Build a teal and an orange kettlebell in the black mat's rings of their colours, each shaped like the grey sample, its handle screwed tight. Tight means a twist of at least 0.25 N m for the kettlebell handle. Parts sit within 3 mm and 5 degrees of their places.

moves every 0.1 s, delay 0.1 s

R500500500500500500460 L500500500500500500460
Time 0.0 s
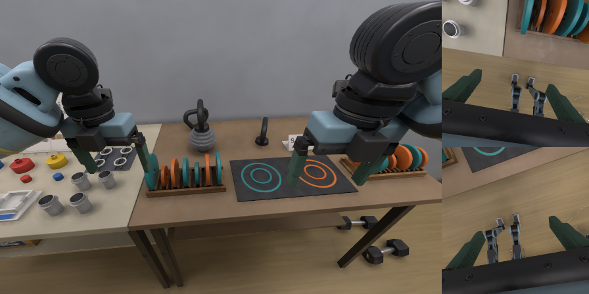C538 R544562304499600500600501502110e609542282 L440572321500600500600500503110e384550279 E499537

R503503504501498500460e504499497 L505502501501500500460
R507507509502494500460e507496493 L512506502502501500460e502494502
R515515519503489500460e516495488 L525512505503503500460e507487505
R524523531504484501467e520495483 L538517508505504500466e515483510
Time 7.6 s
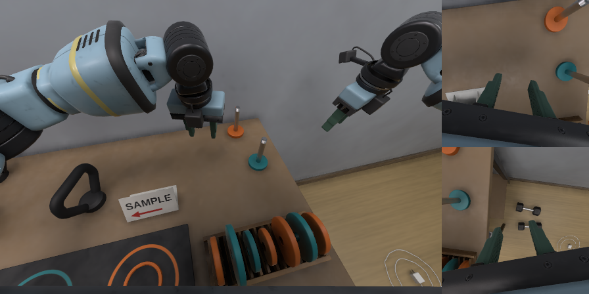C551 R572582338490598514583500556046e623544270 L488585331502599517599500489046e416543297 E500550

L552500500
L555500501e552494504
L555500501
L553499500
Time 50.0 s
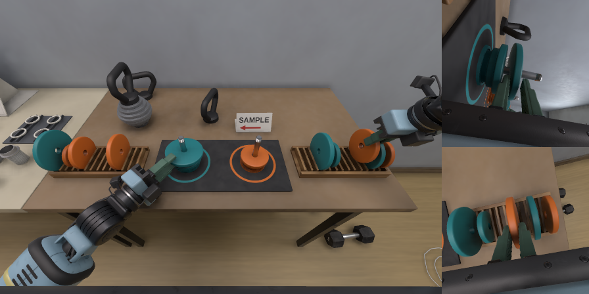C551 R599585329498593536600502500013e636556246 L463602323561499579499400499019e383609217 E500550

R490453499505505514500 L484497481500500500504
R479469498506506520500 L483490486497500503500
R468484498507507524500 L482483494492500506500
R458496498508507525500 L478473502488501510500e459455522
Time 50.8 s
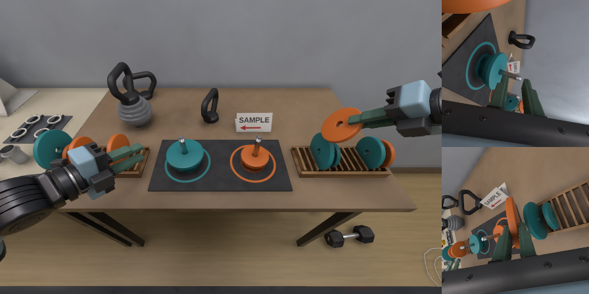C551 R572572328454570555579561489013e639555238 L443585319559536572526407525023e356570226 E500550

R464501498506505518500e501504495 L467489505488507519500e488449509
R463501498505504519500e499508498 L464494505489508519500
R460502498506505519500 L461496505489509519500
R453503498507506522500 L455498506491512520500
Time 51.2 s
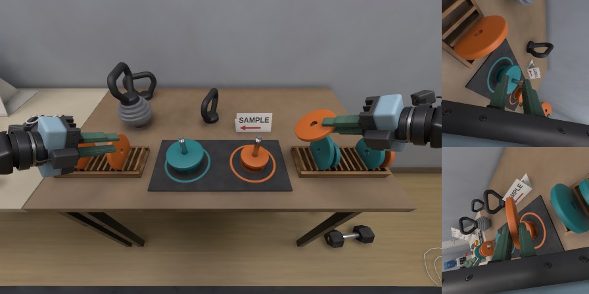C551 R556573328443551564559580488013e639560237 L427581322552564557555424536023e352555230 E500550

R447503497508506525500e483549509 L450500506492514520500
R446502496508505527500e471569507 L448501507493514520500
R451503496508505527500e457582498 L448501507493514520500
R462507497507506525500e449582484 L447501508493513520500
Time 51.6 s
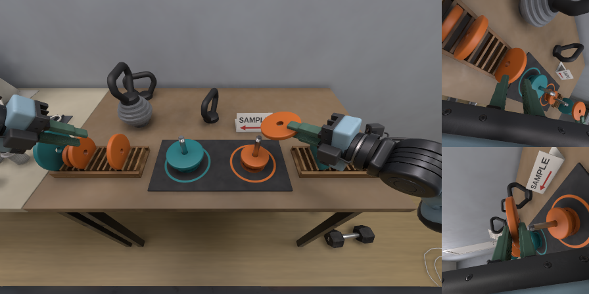C551 R534576328435520574524597494013e626587240 L405581324539583539581449528023e353556235 E500550

R475511497506506522500e451567475 L447501508493513520500
R487513497505504515500e466542475 L448502508493514521500e508502525
R495512498503502508500e482521482 L452502507493513521500e508499524
R498506499e492508491 L461501506493513520500e509498523
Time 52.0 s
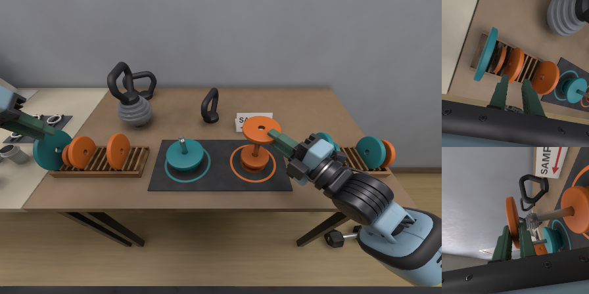C551 R527582327438502578501600499013e611607231 L382580327519595523596477514023e357557245 E500550

R499501499e498502497 L471501505494512519500
R500498500502500501500e499501498 L483501504496509515500
Re499501499 L493502502497505510500
R500498499501500501500 L497501501
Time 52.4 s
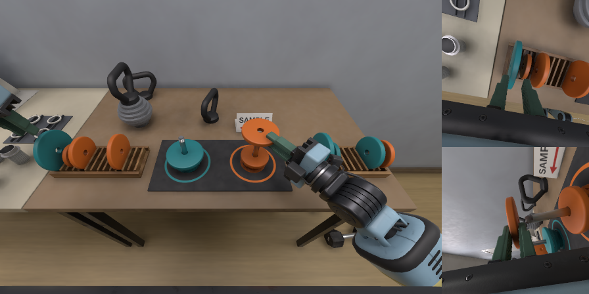C551 R527582327438501579501600499013e611607230 L374581328501599514600499501023e359556251 E500550

hold
L500500500500500501500
hold
hold
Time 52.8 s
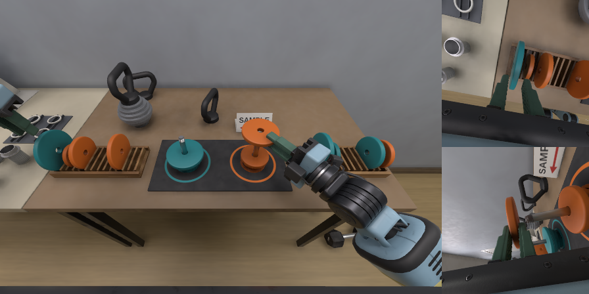C551 R527582327438501579501600499013e611607230 L373581328500599514600500500023e359556251 E500550

R500502500 L500508501
R500505501 L501517502
R500509501 L500523502
R500511500 L500524502
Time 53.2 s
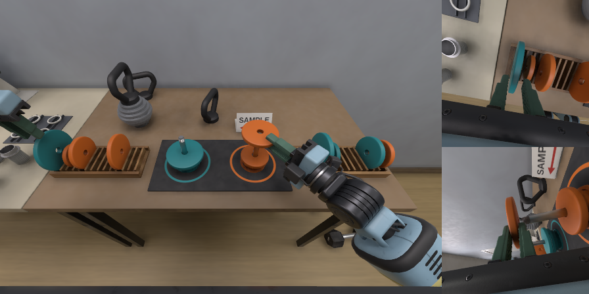C551 R527585327438501579501600499013e610608229 L374587329500599514600500500023e359558251 E500550

R500515499 L500519502
R500520499501500501500 L500511501500500500476
R499524500 L500505501
R500526500501500501515
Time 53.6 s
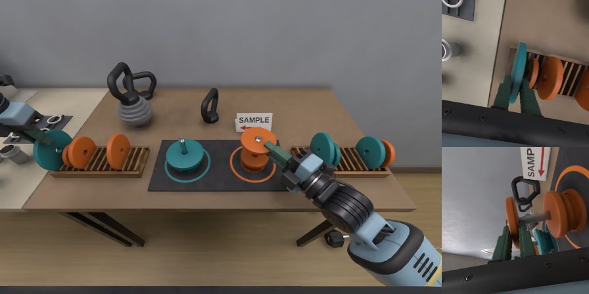C551 R527594327438500578500600500013e609609225 L374593330500599514600500500013e359560250 E500550

R499522500501500501506
R499517500
R499508500
L500500500
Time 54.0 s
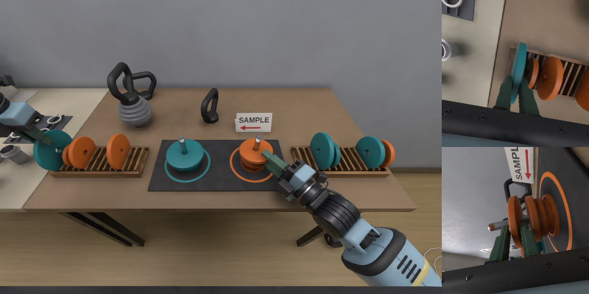C551 R527602327438499578499600500019e608610223 L374593330500599514600500500013e359560250 E500550

L500492500
R500499499 L500481500
R504499494 L501461500502500499500
R509499489 L504444499503499498500e500481507
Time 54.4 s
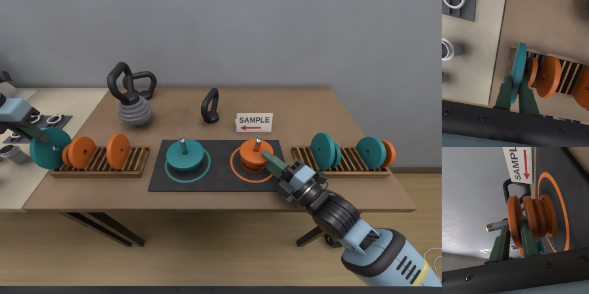C551 R528601326438499579499600500019e609610221 L374586330500599513600500500013e360558251 E500550

R514499484 L512441498504496494500e500477508
R516497481501500500505 L521447498505493489500e498478502
R514490486499500498500 L533464498506491485500e497487497
R511482495496499494500 L542479497507490482500e495498490
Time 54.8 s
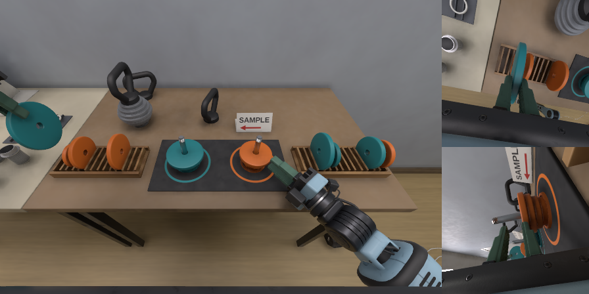C551 R534599320438500578501600500024e615606216 L383565329514597520598484509013e359550253 E500550

R514471500493498487500 L547492496508489480500
R518465501491497479500e547440537 L549498496508489480500
R522474501490495473500e546425541 L551499495507489480500
R527488502490495470500e531435531 L551499495507489480500
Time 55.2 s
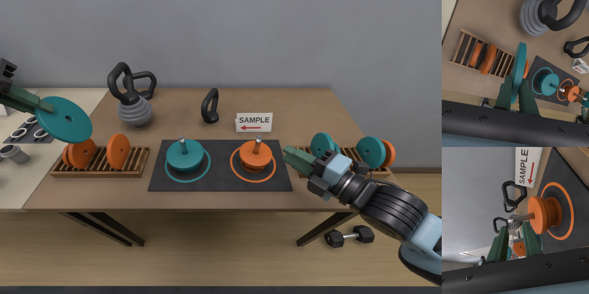C551 R541587320438528574530595489024e632583229 L404565328536587535587455522013e357552246 E500550

R528496501492494470500e517452521 L551500495508489480500
R526498500494493472500 L551500496508489480500
R526499501495493473500 L552501496508489480500
R526500502496493475500 L552501496508489479500
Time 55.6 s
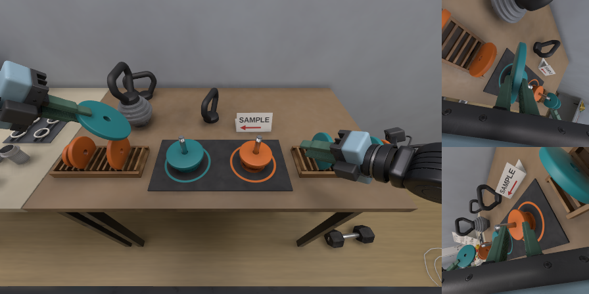C551 R552585321452560564568572485024e637566236 L426566327551569551566431529013e355555241 E500550

R524500502497494477500 L549502495510491478500
R522500501497494479500 L545502495512492478500
R520500501497494480500 L542502495512493479500
R518500501497495481500 L540503495513495479500e513545499
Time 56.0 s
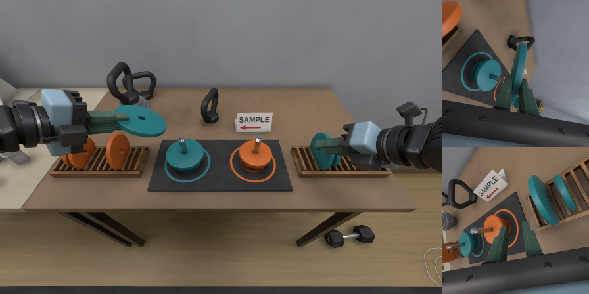C551 R562585321468576557589545490024e637563241 L446569326559544568538411524013e356563240 E500550

R517500502498496482500 L538504495514495478500e524567495
R517500502498495481500 L533509496514495478500e535577486
R516499501497494478500 L529516496515496479500e544578475
R512499500497494479500e492498521 L520522496512498485500e541562469
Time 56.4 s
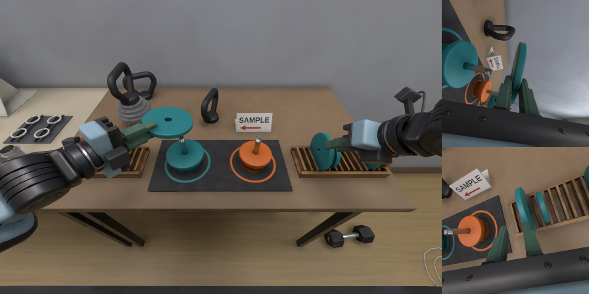C551 R570586322488584552599516496024e634563248 L461575325562510578508401507013e371594235 E500550

R506500500498496484500e493497517 L510522497508499492500e528538473
R503499500499498491500 L504514498
R501500500499499496500 L502506499503500498500
L501499499
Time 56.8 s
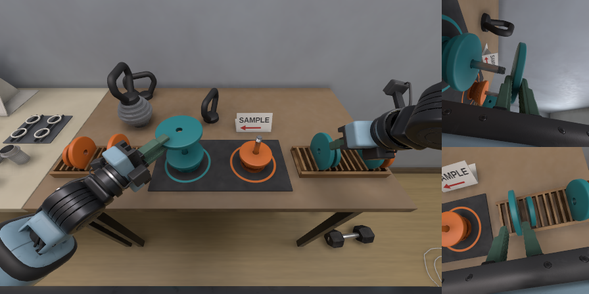C551 R571586322500587550600500501024e632562253 L463583324561502579502400502013e378604228 E500550

L500498499502500498500
hold
hold
hold
R500500499
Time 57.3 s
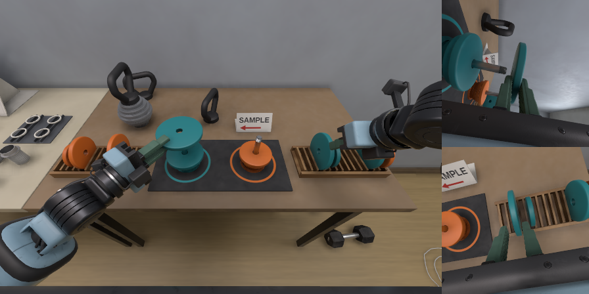C551 R571586322500587550600500500024e632562253 L463583324561502579501400502013e378604227 E500550

hold
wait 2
R500506502 L500500500
R500514507 L500504500
R500520511 L501508500502500498500
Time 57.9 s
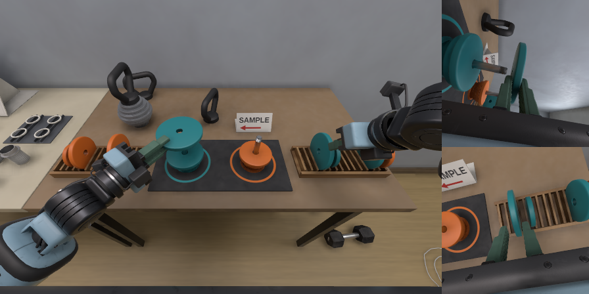C551 R571589324500587550600500500024e631564253 L463585324561502579501400502013e378604227 E500550

R500522511 L501510500
R500517508 L500514499503500498500
R500510505501500500476 L500519499
R500504503 L501522499
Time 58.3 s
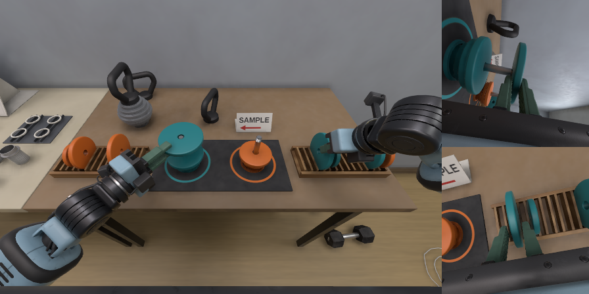C551 R571596328500587550600500500017e630567254 L463592324561500579500400500013e380606223 E500550

L500522500501500499514
L500513500502500499506
L500506500
hold
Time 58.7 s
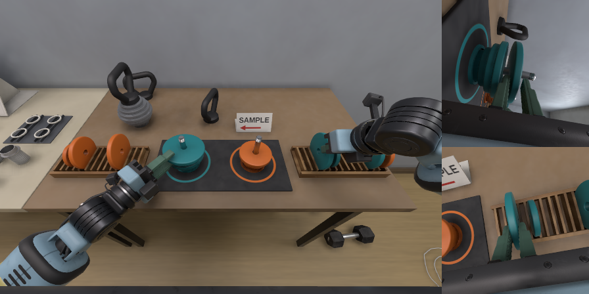C551 R572596328500586550600500500013e630567254 L463599324561500579500400499020e382608221 E500550

R500499500 L500499500500500499500
R500491500
R500480500
R500461501501500501500 L496499495
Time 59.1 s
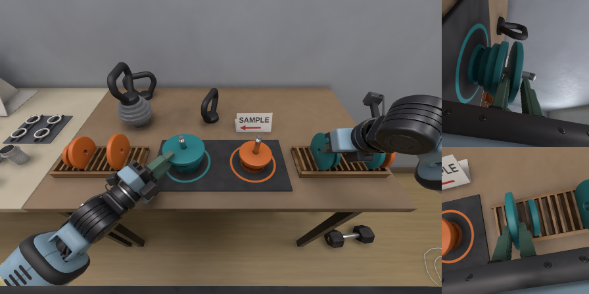C551 R571593328500587549600500500013e630566255 L463599324562500579500400500020e381608221 E500550

R500447499502501503500 L492499489
R496446499504502509500 L487498483
R490454499505503515500e505487498 L485497481500500500504
R480471498505504521500e505496494 L486490486499500502500
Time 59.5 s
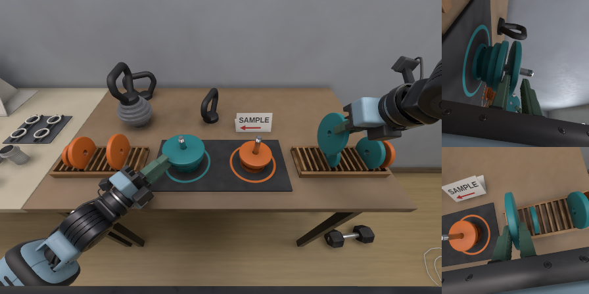C551 R569573327490585551599513498013e630561257 L459598318562499579500400499024e378605214 E500550

R469486498505504525500e503507492 L488484494496501505500
R459498498505504526500e499515494 L487478500493502513500
R453499499505505527500e496520497 L484475502491504521500
R449501497505504527500e492525499 L479484503490505527500
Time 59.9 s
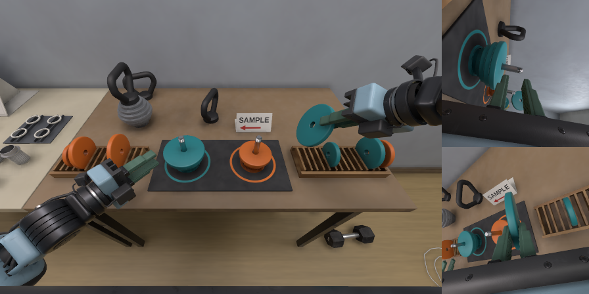C551 R553571327462572558586550494013e629566255 L453588317562518576519402508024e363587222 E500550

R448501497506504527500e488530500 L475494503489505530500e471432529
R448501496505504528500 L473499503491505530500e485453519
R448502496505504528500 L475501502494507528500e493470514
R445503496505503528500 L475500503496507527500
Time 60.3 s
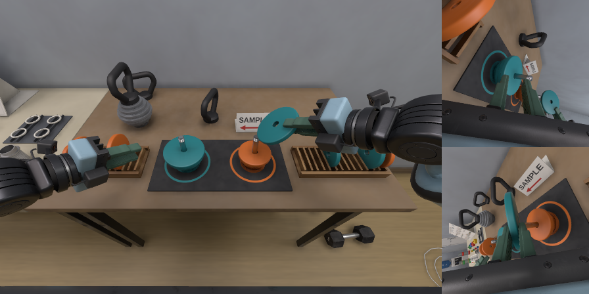C551 R531572326442548566559580493013e622581256 L441587319552553567560422516024e354564232 E500550

R443505496505503528500 L474500504496507526500
R445502496505504528500 L474500504496508525500
R445502495505503527500 L476500503496508525500
R444501496505503525500 L476500503497507526500
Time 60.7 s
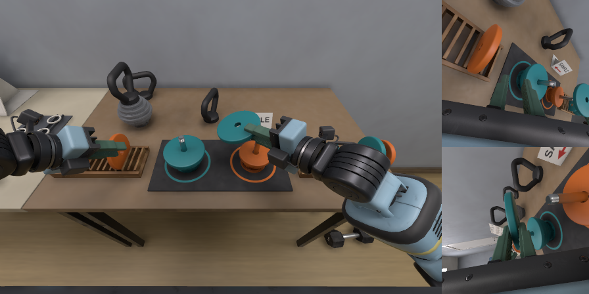C551 R507575325433519572523597496013e599607252 L430587320534574558587451512024e355561238 E500550

R444501496505503521500 L476500504497507526500
R445498496504501514500e436527484 L479500503496507525500
R449497496503500508500e446514493 L484500502497506524500
R459500497e459508495 L491500501498505519500
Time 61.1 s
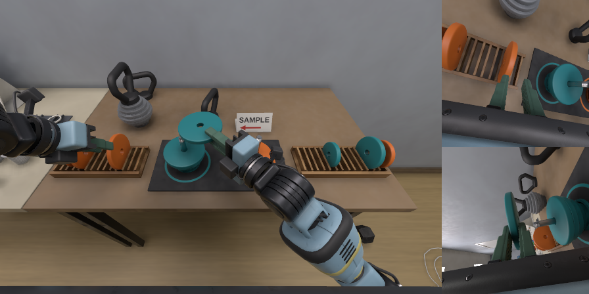C551 R484577325433502574502600498013e571620245 L421587322509585552599487503024e359563247 E500550

R469505497e471505494 L496500500498503513500
R482508497e486504493 L498500500499502507500
R492510498e496504491
R497507498e500502493 L500500500500500501500
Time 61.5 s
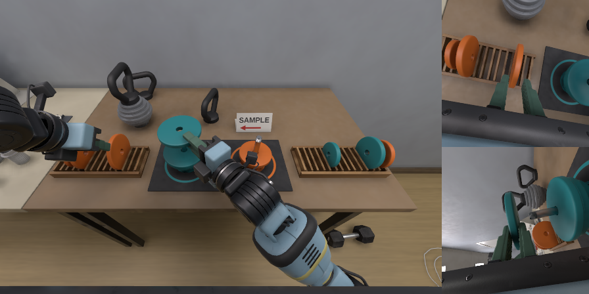C551 R476582325433502574501600499013e564622243 L420587322500587550600500500024e361563251 E500550

Re500501496
R500498499
R500498499502500502500
hold
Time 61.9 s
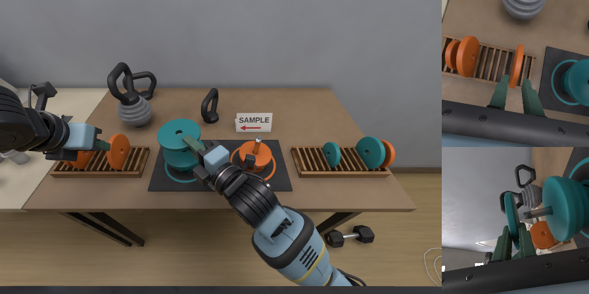C551 R475583324433501574501600499013e564622242 L420587322500587550600500500024e361564251 E500550

hold
R500497500502500502500
hold
R500499501 L500503501
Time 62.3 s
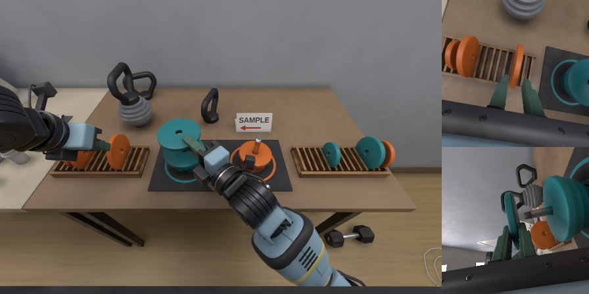C551 R475583325433500574500600500013e564622241 L420587322500587550600500500024e361564251 E500550

R500501502 L500509505
R500504503 L500516510
R500506503 L500521513
R500508502 L500519511
